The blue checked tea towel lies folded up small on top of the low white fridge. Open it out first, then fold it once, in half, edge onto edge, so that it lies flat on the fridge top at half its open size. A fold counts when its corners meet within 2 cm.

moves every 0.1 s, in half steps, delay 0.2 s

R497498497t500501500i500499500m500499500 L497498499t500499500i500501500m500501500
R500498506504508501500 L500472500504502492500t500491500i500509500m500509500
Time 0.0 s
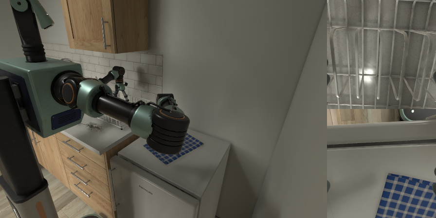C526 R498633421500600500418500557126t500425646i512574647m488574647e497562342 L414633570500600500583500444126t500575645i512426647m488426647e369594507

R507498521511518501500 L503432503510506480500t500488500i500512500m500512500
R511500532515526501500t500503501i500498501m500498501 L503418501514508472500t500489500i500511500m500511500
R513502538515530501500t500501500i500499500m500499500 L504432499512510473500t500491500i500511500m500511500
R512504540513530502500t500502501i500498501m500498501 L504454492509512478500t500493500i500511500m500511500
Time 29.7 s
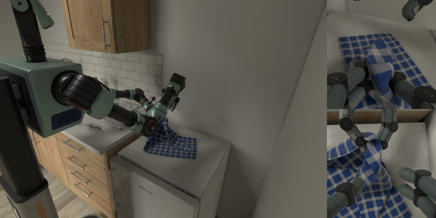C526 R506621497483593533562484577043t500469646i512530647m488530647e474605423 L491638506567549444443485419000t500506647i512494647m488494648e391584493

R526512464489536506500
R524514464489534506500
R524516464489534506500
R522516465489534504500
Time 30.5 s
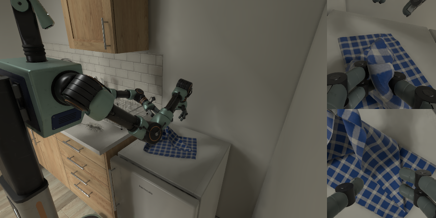C526 R518627484489596527591499541043t500469646i512530647m488530647e480607412 L491638506567549444443485419000t500506647i512494647m488494648e391584493

R518516473489534504500
R518516473488534502500
R516516473488534502500
R516516471488534502500
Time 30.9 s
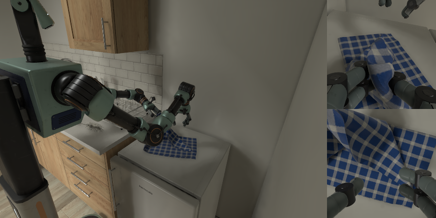C526 R523632476492598520599505512043t500469646i512530647m488530647e481608408 L491638506567549444443485419000t500506647i512494647m488494648e391584493

R514516472490536501500
R514518472490536501500
R514520474490534501500
R514520474490534501500
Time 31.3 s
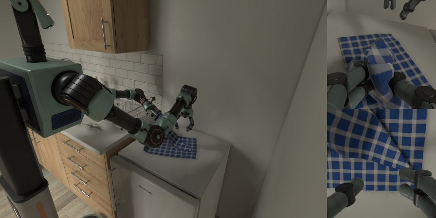C526 R527636470495599514599507486043t500469646i512530647m488530647e482608406 L491638506567549444443485419000t500506647i512494647m488494648e391584493

R513522476489534499500
R511524477489536499500
R509526478491536499500
R512530479493536498500
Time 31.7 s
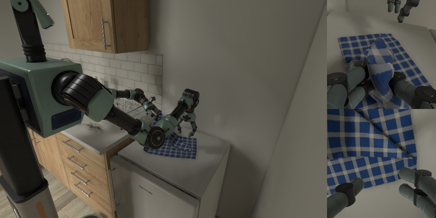C526 R531641465497600507592506461043t500469646i512530647m488530647e482608404 L491638506567549444443485419000t500506647i512494647m488494648e391584493

R512534481493534498500
R511536483494534500500
R510540486495534498500
R511554488497534497500
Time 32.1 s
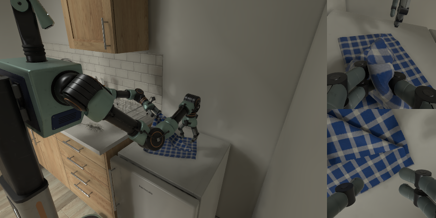C526 R534648460498600502578503438043t500469646i512530647m488530647e482609403 L491638506567549444443485419000t500506647i512494647m488494648e391584493

R508570491499532498500
R504558494501524497500
R499528496
hold
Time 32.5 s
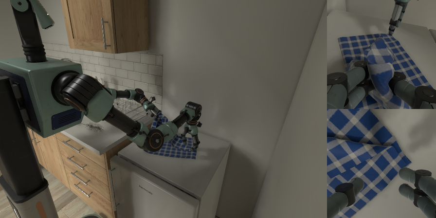C526 R536660458499600500561500421043t500469646i512530647m488530647e481611402 L491638506567549444443485419000t500506647i512494647m488494648e391584493

hold
R497496499
hold
R498500501500498500500
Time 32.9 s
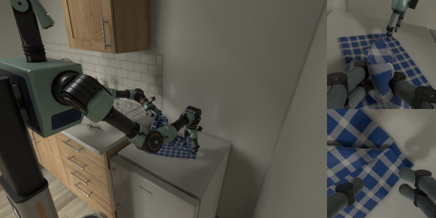C526 R537664458500600500557500418043t500469646i512530647m488530647e480611401 L491638506567549444443485419000t500506647i512494647m488494648e391584493

R493514504500488500500
R489528510500480500500
R490528508500484500500
R494520502
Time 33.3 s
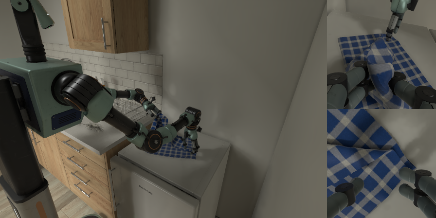C526 R536666458499600500561500421043t500469646i512530647m488530647e480612402 L491638506567549444443485419000t500506647i512494647m488494648e391584493

R497512499
R497508497
R497502499
hold
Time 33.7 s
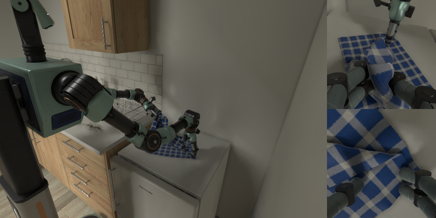C526 R536670459499600500565500424043t500469646i512529647m488529647e478612403 L491638506567549444443485419000t500506647i512494647m488494648e391584493

hold
Rt500501500i500499500m500499500
Rt500505500i500495500m500495500
hold
Rt500505500
Rt500505500i500496500m500496500
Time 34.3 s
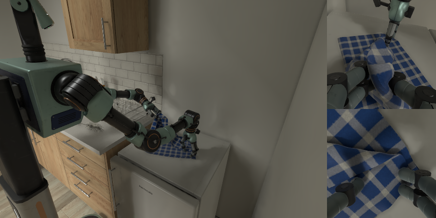C526 R536671459500600500565500424041t500470646i512528646m488528646e478612404 L491637506567549444443485419000t500506647i512494647m488494648e391584493

R496500499t500505500i500496500m500496500
Rt500505500i500496500m500496500
Rt500505500i500496500m500496500
Rt500505500i500496501m500496501
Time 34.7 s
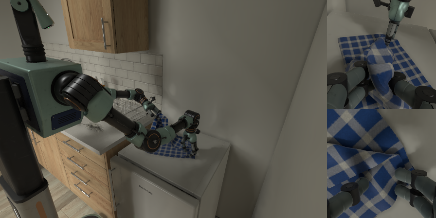C526 R536671459500600500565500424030t500476646i512524646m488524646e478612404 L491637506567549444443485419000t500506647i512494647m488494648e391584493

Rt500505500i500496501m500496501
Rt500505500i500496500m500496500
Rt500505500i500495500m500494500
Rt500505500i500495500m500494500
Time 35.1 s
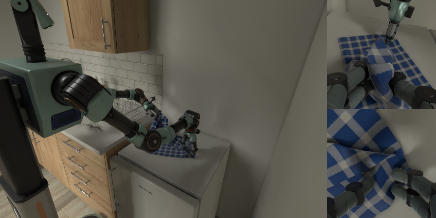C526 R536671459500600500565500424020t500482646i512520647m488520647e478612404 L491637506567549444443485419000t500506647i512494647m488494648e391584493

Rt500505500i500495500m500495500
Rt500505500i500495500m500495500
Rt500505500i500495500m500494500
Rt500505500i500495500
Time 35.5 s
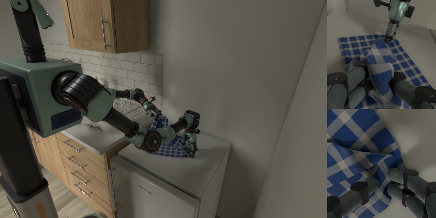C526 R536671459500600500565500424009t500488646i512515647m488514647e478612404 L491637506567549444443485419000t500506647i512494647m488494648e391584493

Rt500506500i500495500m500494500
Rt500506500i500495500m500494500
Rt500506500i500495500m500494500
Ri500495500m500494500
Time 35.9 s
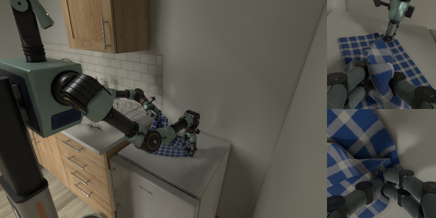C526 R536671459500600500565500424000t500493646i512510647m488509647e478612404 L491637506567549444443485419000t500506647i512494647m488494648e391584493

Rt500503499i500494500m500494500
Ri500493499m500495499
Rt500503498i500495499m500497499
Rt500512494i500491496m500491496
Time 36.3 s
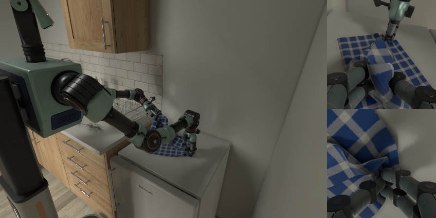C526 R536670459500600500565500424000t500496647i512507648m488504648e478612404 L491637506567549444443485419000t500506647i512494647m488494648e391584493

Rt500521488i500485492m500485492
Rt500525484i500480489m500481489
R496490499t500522486i500484491
R496474499
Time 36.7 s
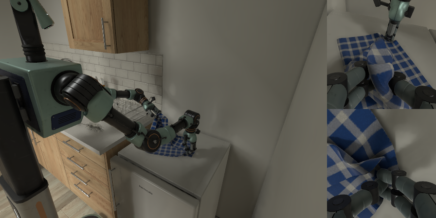C526 R536671459500600500565500424000t500500645i512502646m488501647e478612404 L491638506567549444443485419000t500506647i512494647m488494648e391584493

R500450500
R504424501498500501500
R504432499
R499466498
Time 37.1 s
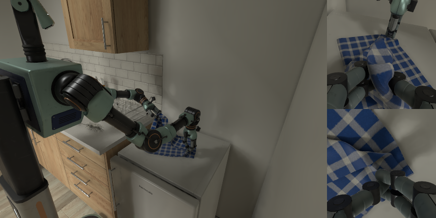C526 R536664459499600500565500424000t500501644i512501645m488501646e479612403 L491638506567549444443485419000t500506647i512494647m488494648e391584493

R497492499
Rt500494501i500504501m500503500
hold
Ri500503501
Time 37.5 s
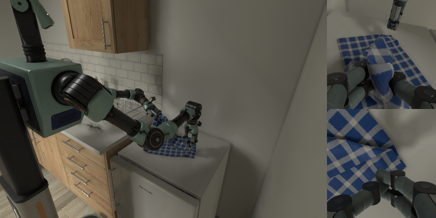C526 R537657459499600499565500424000t500501644i512501645m488501646e481610404 L491638506567549444443485419000t500506647i512494647m488494648e391584493

Rt500503498i500497499m500496498
Rt500504498m500495498
Rt500500499i500500501m500499499
Rt500497501i500502501m500501500
Ri500503501
Rt500498500i500502500
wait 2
Ri500503501
hold
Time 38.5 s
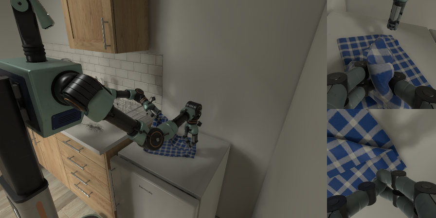C526 R537657459499600499565500424000t500497643i512502645m488503646e481610404 L491638506567549444443485419000t500506647i512494647m488494648e391584493

Rt500498500
Ri500503501
hold
Ri500504501
Rt500498501m500502501
hold
Rt500497501
Ri500504502
hold
Rt500498500
Rm500501500
Rt500502499i500498499m500498499
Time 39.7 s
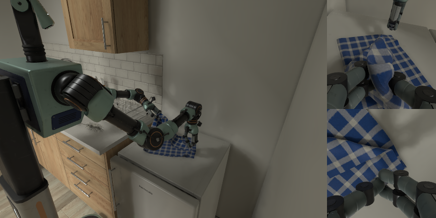C526 R537657459499600499565500424000t500494643i512505646m488504646e481610404 L491638506567549444443485419000t500506647i512494647m488494648e391584493

Rt500511494i500490495m500492495
Rt500518489i500484491m500486492
Rt500516491i500486493m500487493
Rt500508496i500493497m500493497
Rt500501500i500498500m500498500
Rt500495502i500502502m500503502
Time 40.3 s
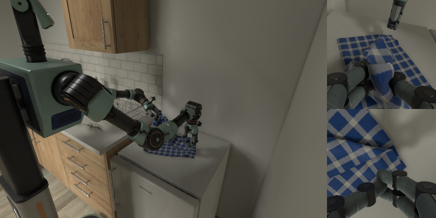C526 R537657459499600499565500424000t500498641i512502644m488502644e481610404 L491638506567549444443485419000t500506647i512494647m488494648e391584493

Ri500502501
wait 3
Rt500506497i500494497m500495497
Rt500515493i500488494m500488494
R497496499500498500500t500516491i500484492m500484492
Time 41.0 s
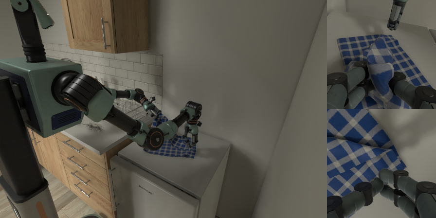C526 R537657459499600499565500424000t500494643i512505646m488505646e481610404 L491638506567549444443485419000t500506647i512494647m488494648e391584493

R497496499500464500500t500509494i500493495m500493495
R497496499502422499500t500489501i500511501m500511501
R496498499502398499500t500474503i500527502m500527502
R496498499502392499500t500474504i500524503m500524503
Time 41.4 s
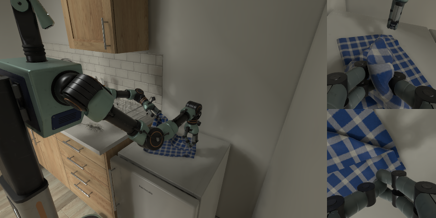C526 R537657459499600499577500437000t500497641i512502645m488502645e481610404 L491638506567549444443485419000t500506647i512494647m488494648e391584493

R496496499502392499500t500478503i500521502m500521502
R497496499500390500500i500510500m500510500
R497498499500390500500t500495501i500505500m500505500
R497498499500390500500t500499501i500501500m500501500
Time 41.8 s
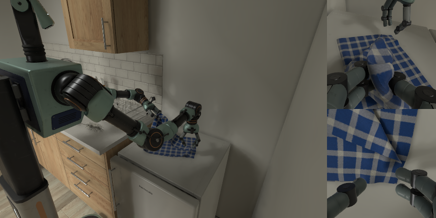C526 R537657459500600500600500509039t500471645i512527647m488527647e481610403 L491638506567549444443485419000t500506647i512494647m488494648e391584493

R497496499500392500500t500501500
R497496499500394500500
R496496499500392500500
R496498499500392500500t500501500
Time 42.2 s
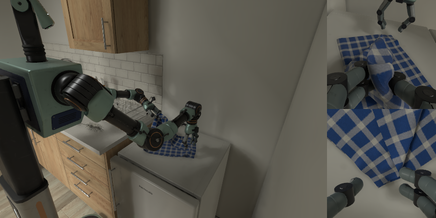C526 R537657459500600500564500577044t500468645i512530647m488530647e481610403 L491638506567549444443485419000t500506647i512494647m488494648e391584493

R497498499500392500500
R497498499500392500500t500501500i500499499m500499499
R497496499502390499500
R497498499502394499500
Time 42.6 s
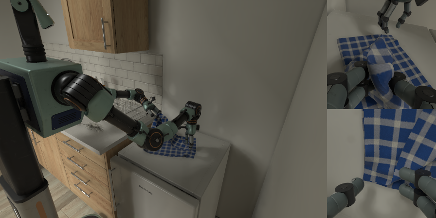C526 R537657459500600500490500599043t500469645i512530647m488530647e481610403 L491638506567549444443485419000t500506647i512494647m488494648e391584493

R494508494500414500500
R492522488500442500500
R490530484501458502500
R490530484503464503500
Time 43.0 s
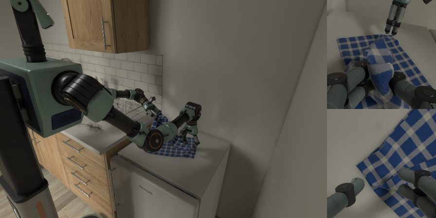C526 R536658459500600500433500574042t500470645i512529646m488529646e481611402 L491638506567549444443485419000t500506647i512494647m488494648e391584493

R492520488503476503500
hold
hold
hold
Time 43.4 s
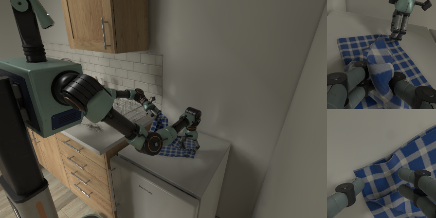C526 R535665456498600502416497554042t500470645i512529646m488529646e480612399 L491638506567549444443485419000t500506647i512494647m488494648e391584493

R494510502
R491522503
R491526503
R496520501
R497514499
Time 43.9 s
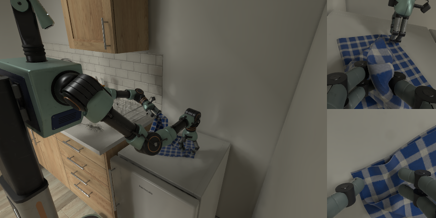C526 R535666456498600502416497554042t500470645i512529646m488529646e479613399 L491638506567549444443485419000t500506647i512494647m488494648e391584493

R497506499
R496502499
R496500499
hold
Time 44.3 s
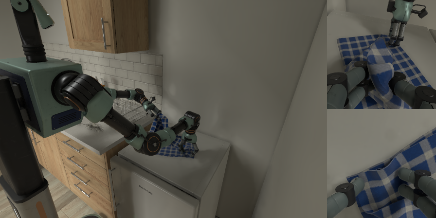C526 R534671457498600502416497554041t500470645i512529646m488529646e478613400 L491638506567549444443485419000t500506647i512494647m488494648e391584493

hold
Rt500507499i500495499m500495499
Rt500515496i500489497m500489497
Rt500523492i500482495m500482495
Rt500521493i500483496m500483496
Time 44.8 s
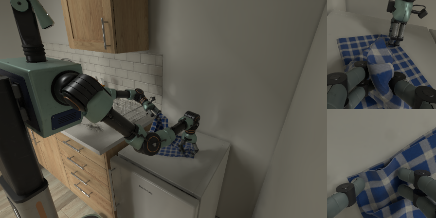C526 R534671457498600502416497554037t500473645i512527646m488527646e478613400 L491638506567549444443485419000t500506647i512494647m488494648e391584493

R497488499t500515495i500486497m500487497
R497472499t500509498i500490498m500490498
R496450501t500507498i500491498m500491498
R496426506499498503500t500508498i500491498m500491498
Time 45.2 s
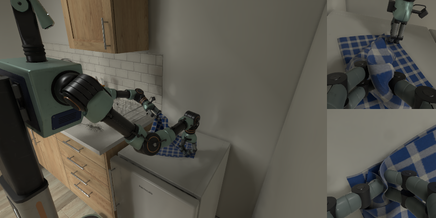C526 R534670457498600502416497554000t500494638i512510642m488510642e478613400 L491638506567549444443485419000t500506647i512494647m488494648e391584493

R496430508t500509497i500491497m500491497
R498462505t500510496i500490497m500490497
Rt500510495i500489496
Rt500511495m500489496
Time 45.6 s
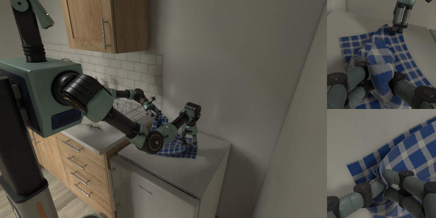C526 R534657458497600501415496553000t500495640i512509643m488508643e480611400 L491637506567549444443485419000t500506647i512494647m488494648e391584493

Ri500488496m500489496
Rt500512494
Ri500488495m500488495
Rt500513494i500488495
hold
Ri500487494
Rt500514493m500487494
Ri500486494
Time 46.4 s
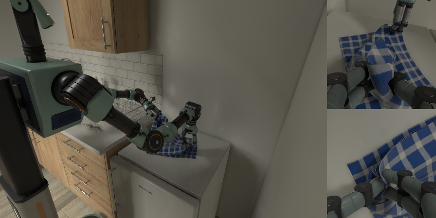C526 R534657458496600501415496553000t500495642i512508645m488507645e481611401 L491638506567549444443485419000t500506647i512494647m488494648e391584493

hold
Rm500486494
Rt500514492
hold
Rt500515492i500486493
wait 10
R499518496
R500540494
R501544491
R502530493
R501514496t500508496i500492496m500492496
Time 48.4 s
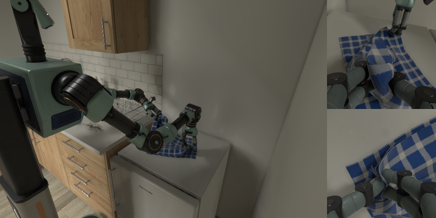C526 R534660458496600501415496553000t500495642i512508645m488507645e480612400 L491638506567549444443485419000t500506647i512494647m488494648e391584493

Rt500494501i500504500m500504500
R497498499t500485503i500512501m500513501
Rt500483503i500514501m500514501
Rt500487503m500511502
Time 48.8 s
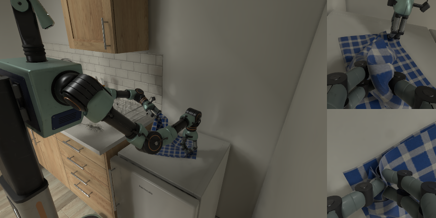C526 R535666457496600501415496553000t500494642i512508645m488508645e480612400 L491638506567549444443485419000t500506647i512494647m488494648e391584493

Rt500494501i500505501m500505501
hold
hold
hold
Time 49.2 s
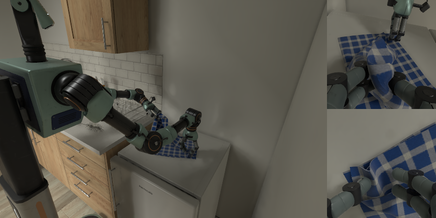C526 R535666457496600501415496553027t500477645i512521647m488521647e480612400 L491638506567549444443485419000t500506647i512494647m488494648e391584493

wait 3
R498496494499486496500t500496500i500504500m500505500
R501498489499472492500
R500500487500466494500m500504500
R500504487499466498500
R501506491500478500500
